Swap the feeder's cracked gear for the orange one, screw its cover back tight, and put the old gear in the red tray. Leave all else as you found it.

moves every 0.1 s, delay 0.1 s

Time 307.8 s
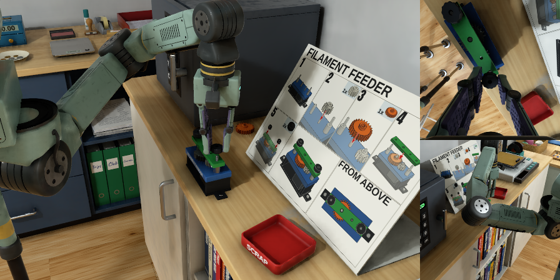C529 R504602431500600500599500487024e448575493

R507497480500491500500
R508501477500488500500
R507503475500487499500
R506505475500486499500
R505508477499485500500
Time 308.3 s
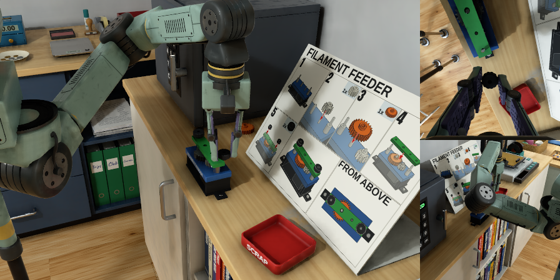C529 R508600420500600500600500504024e452565486

R504516484499485500500e510500495
R502523491500486500500e510512502
R500526496500486500500
R500525499500487499500
R499524501500492499500
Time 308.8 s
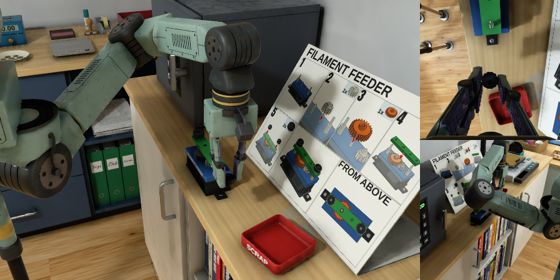C529 R510610413500600500595500531024e457566484

R499525501
R500522501
R501518501
R501515500
R500512499
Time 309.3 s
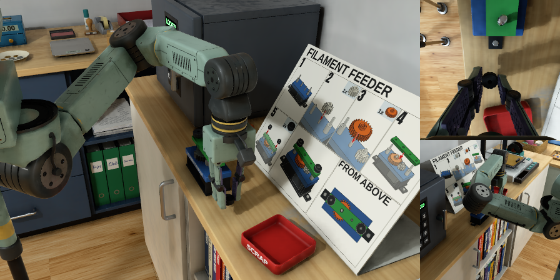C529 R509622413500600500593500538024e457570486

R500506499
R500501500
hold
R500500500
hold
R500501500
R500502500
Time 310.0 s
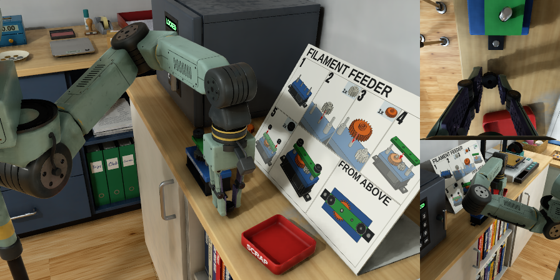C529 R510626413500600500593499538024e457571486

R500503500
R500503500
R500503500
R500504500
R501504500
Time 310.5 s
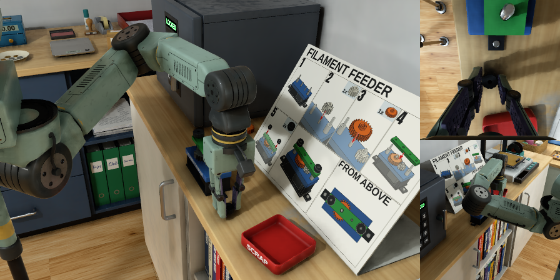C529 R510627413500600500593499538024e458572487

R500504500
R500500500
hold
hold
hold
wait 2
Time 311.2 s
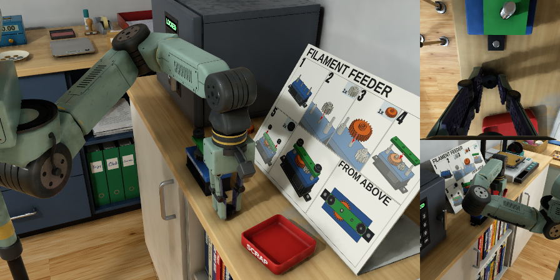C529 R510628413500600500593499538024e458572487

R500500500500500500516
hold
hold
hold
hold
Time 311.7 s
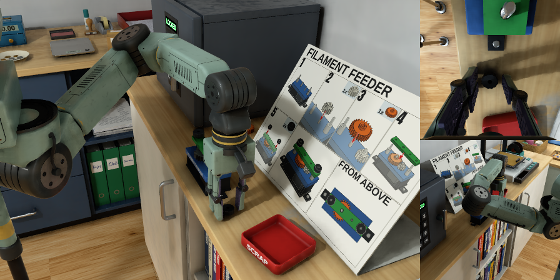C529 R510628413500600500593499538040e458572487

hold
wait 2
R500494500
R500489501
R500485500
R500484499
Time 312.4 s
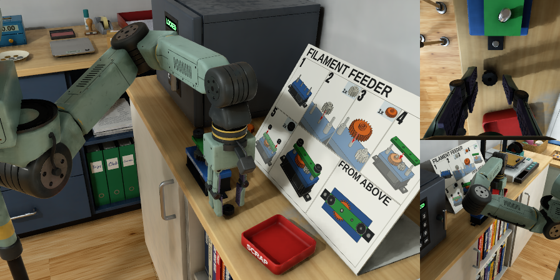C529 R510625413500600500593500538040e457571486

R500483499
R500481500
R500478500
R500477500
R500475500
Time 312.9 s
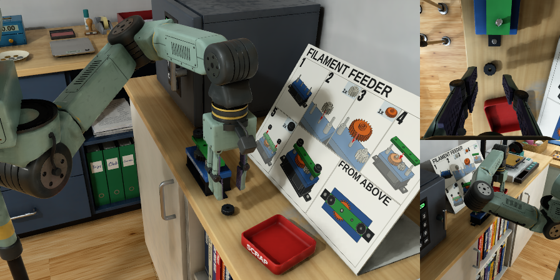C529 R510614413501600500593499538040e457567485

R500474501
R499475503
R498476507
R495482515
R491487523
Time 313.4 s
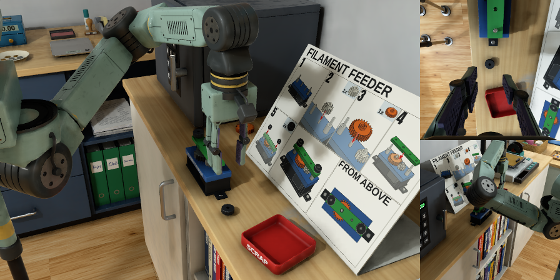C529 R509600415501600500593499538040e455562483

R489493526
R489498528500500501500
R490500528
R491500528
R490499527
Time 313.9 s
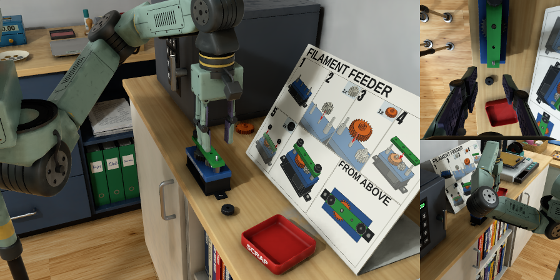C529 R503598430500600500593500538040e444566490

R490500526
R490501526
R491501526e475501506
R490501526e470494503
R490500525
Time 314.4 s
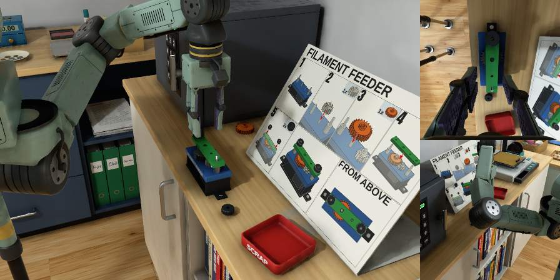C529 R498598444500600500593500538040e433570495

R492502523500500500500e480504504
R494506522e480500502
R495511517e479496500
R495514512
R497516508
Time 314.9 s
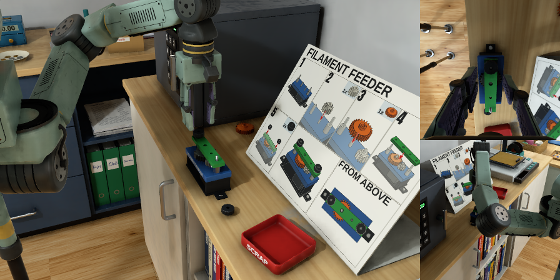C529 R494601455500600500593500538040e420569496

R500515504
R500515501
R500513500
hold
R500502500
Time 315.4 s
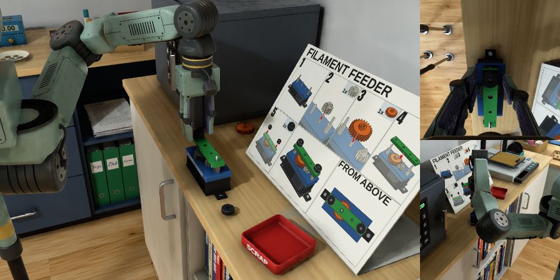C529 R494609457500600500593500538040e418573498

R500500500
hold
R500500500500500500460
hold
hold
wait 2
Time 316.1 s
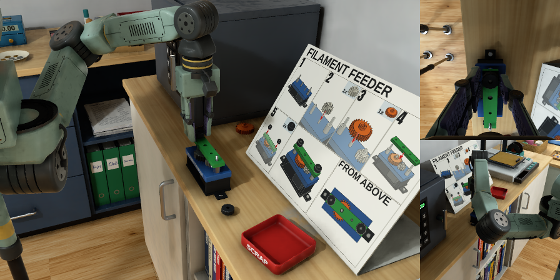C529 R494609457500600500593500538026e418574498

R499500500
hold
R500500500
hold
hold
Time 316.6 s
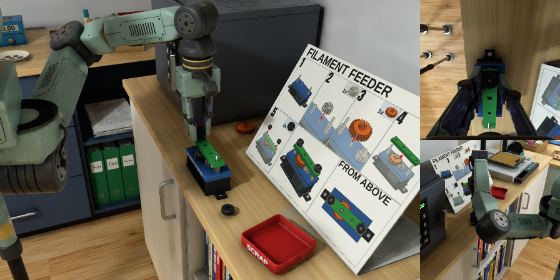C529 R494609457500600500593500538024e418574498

hold
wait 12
R500500500500500500514
hold
hold
hold
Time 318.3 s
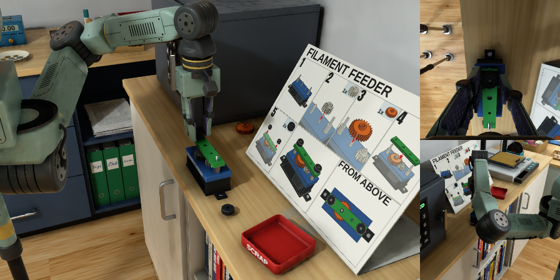C529 R494609457500600500593500538030e418574498

hold
hold
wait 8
R500500500500507500500
R500500500500519500500
R500500500500528500500
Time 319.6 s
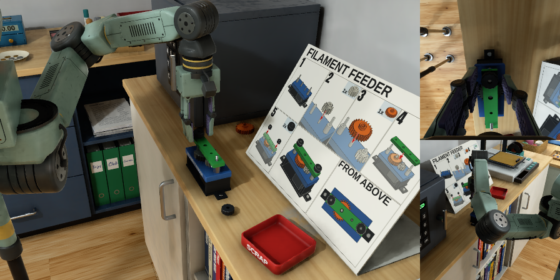C529 R494609457500600500595500530038e418574498

R500500500500531500500
R500500500500531500500
R500500500500530500500
R501500500500530500500
R500500500500531500500
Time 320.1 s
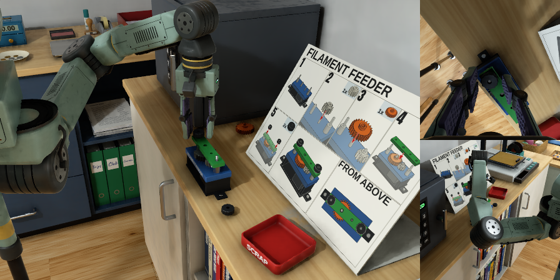C529 R494609457500600500596500474038e423583501

R500501500500531500500
R500500499500531500500
R500500500500531500500
R500500500500531500500
R500500500500530500500
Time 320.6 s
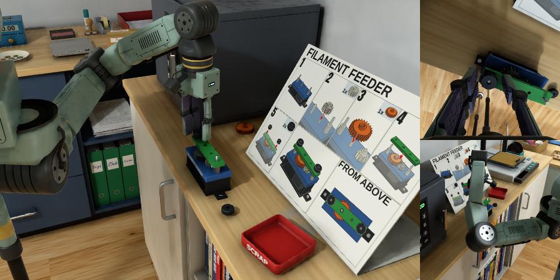C529 R494609457500600499566499425038e428591502

R500500500500531500500
R500500500500531500500
R500500500500531500500
R500500500500530500500
R500500500500531500500
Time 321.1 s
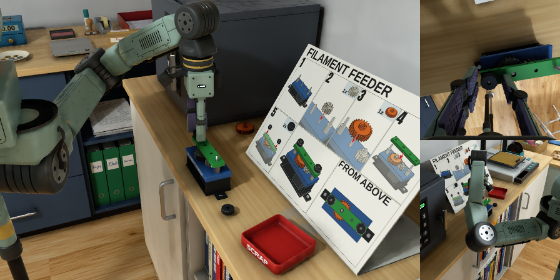C529 R494609457500600499514499401038e429591502

R500500500500524500500
R499500500500511500500
hold
R500500500
hold
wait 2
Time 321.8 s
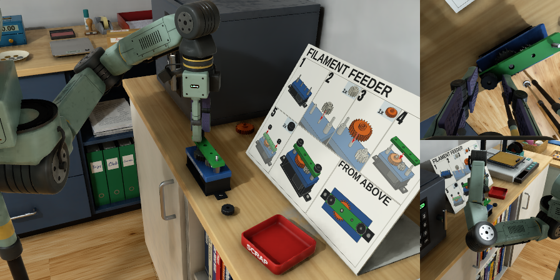C529 R494609457499600499486499401038e429591502

hold
R500500500500500500462
hold
hold
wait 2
R500500499
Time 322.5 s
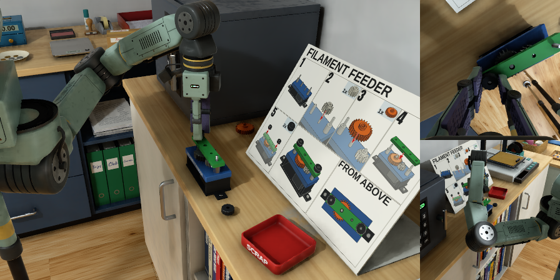C529 R494609457499600499486499401024e429591502

hold
hold
R500500500
hold
hold
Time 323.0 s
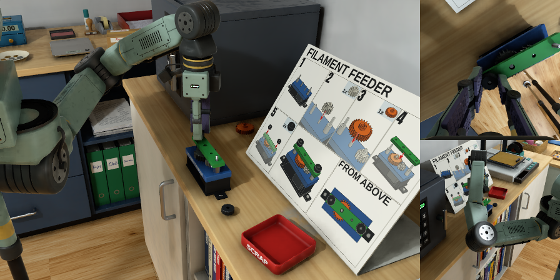C529 R494609457499600499486499401024e429591502

hold
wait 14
R500500500500496500500
R500500500500490500500
R500500500500486500500
R500500500501485500500
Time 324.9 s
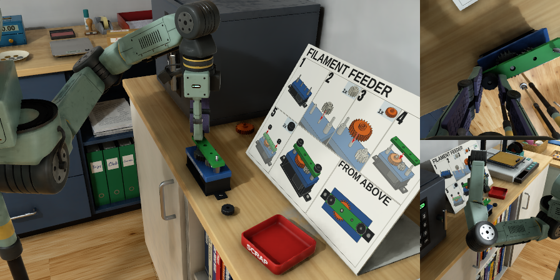C529 R494609457500600499496499400024e428590502

R500500500500485500500
R500500500500484500500
R500500500501484500500
R500500499501484500500
R500500499500485500500
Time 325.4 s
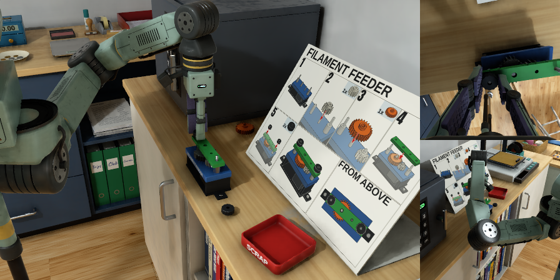C529 R494609457500600499525499403024e425587501

R500500500500485500500
R500500500500485500500
R500500500500485500500
R500500500500484500500
R500500499500485500500
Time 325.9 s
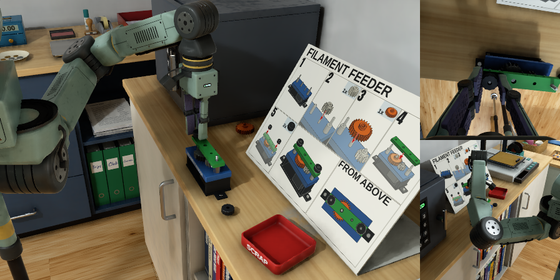C529 R494609457500600499551499414024e423583501

R500500499500485500500
R500500500500485500500
R500500500500484501500
R500500500500484501500
R500500500500488500500
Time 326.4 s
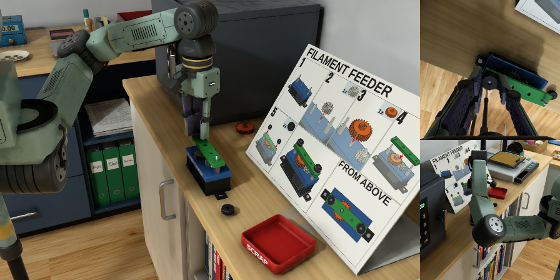C529 R494609457500600499574499433024e421579500

hold
hold
hold
R500500500500492501500
R500500500500478501500
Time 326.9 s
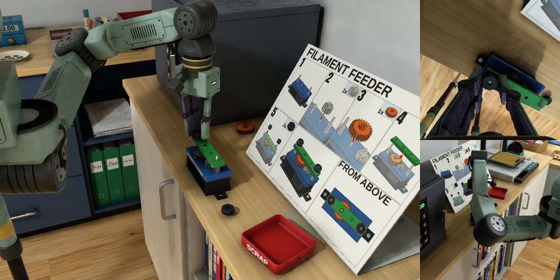C529 R494609457501600499580499440024e420578500

R499500500501467501500
R499500500501464501500
R499500500500465501500
R500500500500500500500
hold
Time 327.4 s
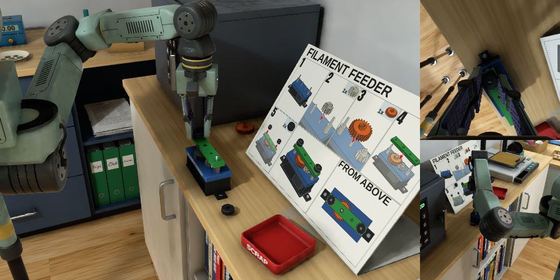C529 R494609457501600500600499491024e415570497

hold
hold
hold
R500500500500500500514
hold
hold
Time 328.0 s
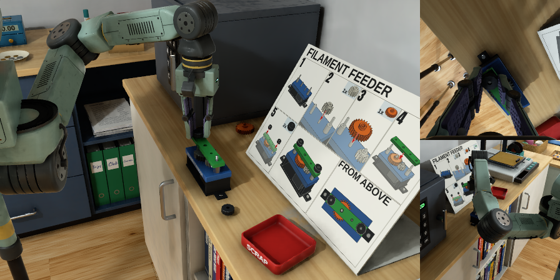C529 R494609457501600500597499478024e416572498

hold
hold
hold
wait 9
Re508514505
Re515527509
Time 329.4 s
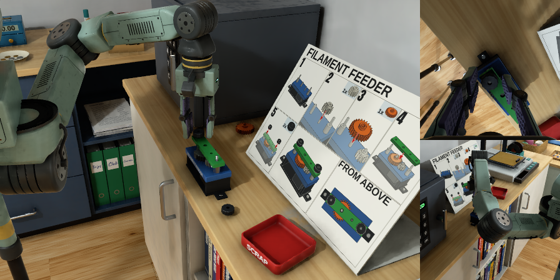C529 R494609457501600500597499478038e416572498

Re519532509
Re519531507
Re517527505
hold
hold
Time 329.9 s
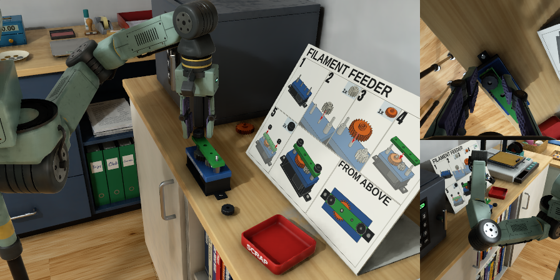C529 R494609457501600499597499478038e425587502

hold
R500500500500502500500
R500500500500510500500
R500500500500518500500
R500500499500523500500
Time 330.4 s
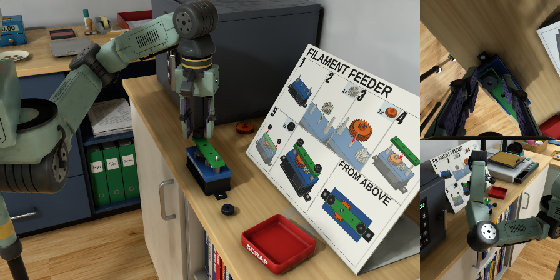C529 R494609457501600499596499472038e426589502

R500500499500524500500
R500500499500523500500
R499500500500523500500
R500500500500523500500
R500500500500524500500
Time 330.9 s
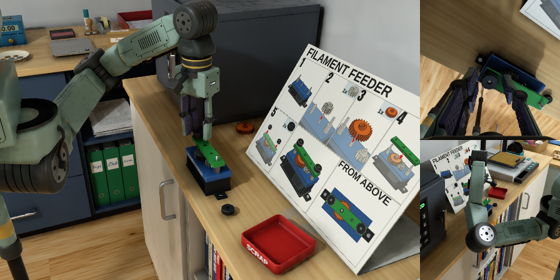C529 R494609457501600499575499434038e428592502

R500500500500524500500
R500500501500523500500
R500500501500523500500
R500500500500522500500
R500500500500513500500
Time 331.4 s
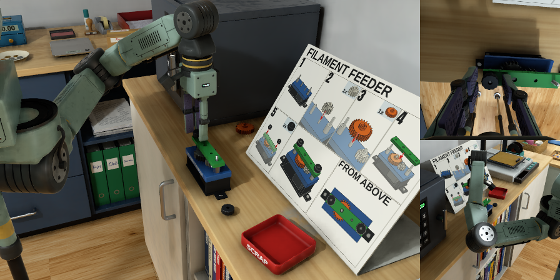C529 R494609457500600499539499408038e428591502

R500500500500504500500
hold
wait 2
R500500499
hold
hold
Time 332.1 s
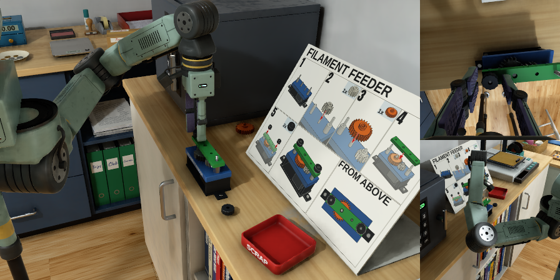C529 R494609457500600499528499404038e428591502

hold
R500500500500500500462
hold
hold
hold
R500500500
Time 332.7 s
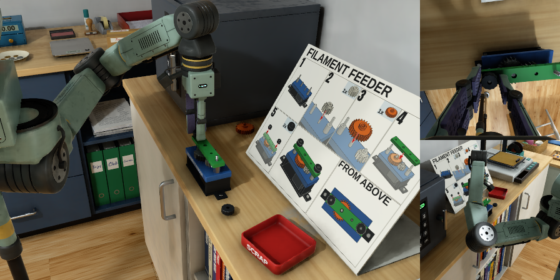C529 R494609457500600499528499404025e428591502

hold
hold
hold
hold
hold
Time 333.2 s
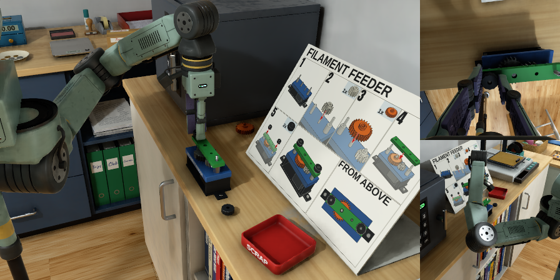C529 R494609457500600499528499404024e428591502

hold
hold
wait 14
R500500500500493500500
R500500500500480500500
R500500500500470500500
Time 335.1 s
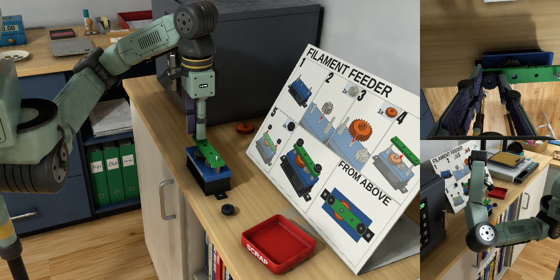C529 R494609457500600499536499407024e428591502

R500500500500467500500
R500500500500468500500
R500500500500468500500
R500500500500467500500
R500500500500467500500
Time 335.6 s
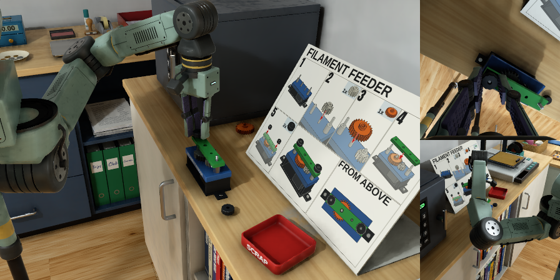C529 R494609457501600499583499444024e423583501

R500500500500467500500
R500500500500467500500
R500500500500467500500
R500500500500467500500
R500500500500468500500
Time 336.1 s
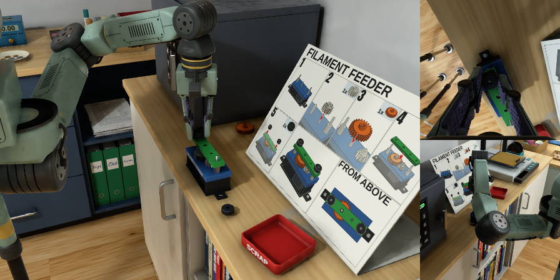C529 R494609457501600500600499503024e418575499

R500500500500468501500
R500500500500500500500
hold
hold
hold
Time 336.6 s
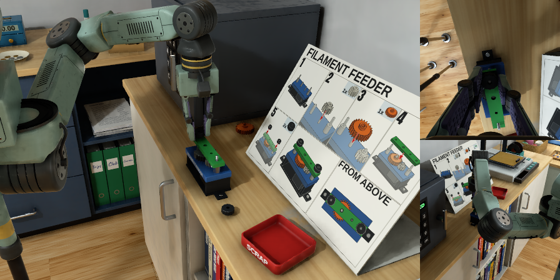C529 R494609457501600500598499521024e416572498

hold
R500500500500500500515
R500500500500500500514
hold
hold
hold
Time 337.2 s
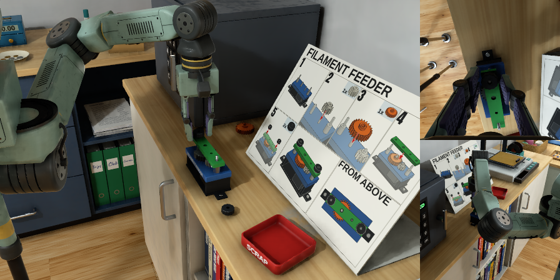C529 R494609457501600500598499521037e416572498

hold
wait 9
Re508514505
Re515528509
Re519533509
Re519531507
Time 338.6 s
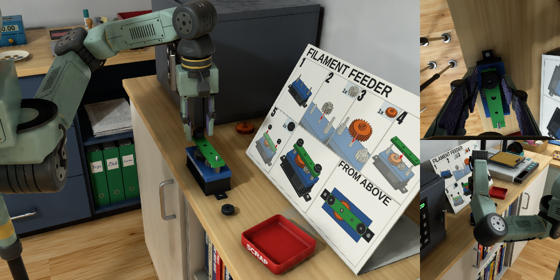C529 R494609457501600500598499521038e419578500

Re518526505
hold
hold
hold
hold
R500500500500502500500
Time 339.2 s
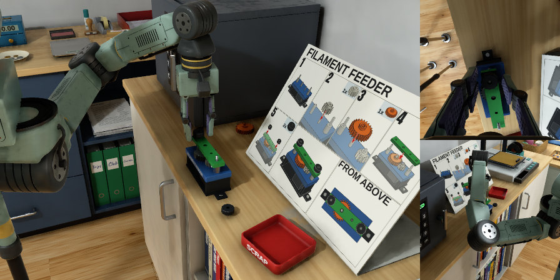C529 R494609457501600500598499521038e426588502

R500500500500513500500
R500500500500524500500
R500500500500529500500
R500500500500531500500
R500500500500531500500
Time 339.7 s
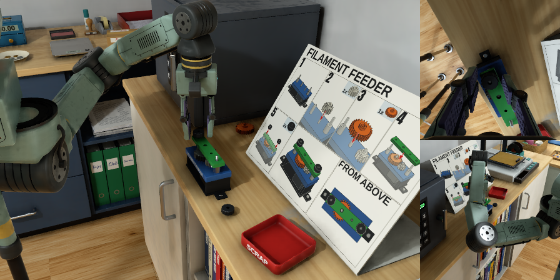C529 R494609457501600500600499491038e428591502

R500500500500531500500
R500500500500531500500
R500500500500531500500
R500500500500528500500
R500500500500517500500
